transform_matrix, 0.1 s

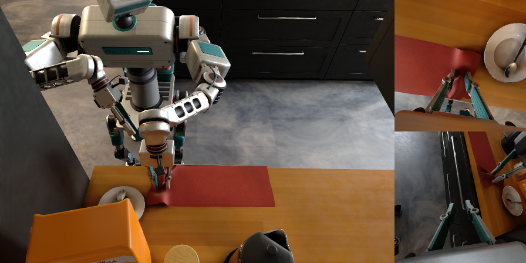R 580 62 955, 42 50 -76, 87 3 50, 31. L 797 194 931, 14 0 -99, 0 -100 0, 28. Camera 1275 317 1791, -63 -1 -77, -1 100 0
right matrix: -0.272 0.868 0.415 0.580 0.867 0.034 0.498 0.062 0.418 0.496 -0.761 0.955; gripper: 0.031
left matrix: 0.990 0.004 0.142 0.797 0.004 -1.000 -0.002 0.194 0.142 0.003 -0.990 0.931; gripper: 0.028

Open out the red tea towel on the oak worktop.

right matrix: -0.273 0.868 0.415 0.580 0.867 0.035 0.497 0.063 0.417 0.496 -0.762 0.956
left matrix: 0.990 0.004 0.141 0.797 0.004 -1.000 -0.003 0.194 0.141 0.003 -0.990 0.930; gripper: 0.027
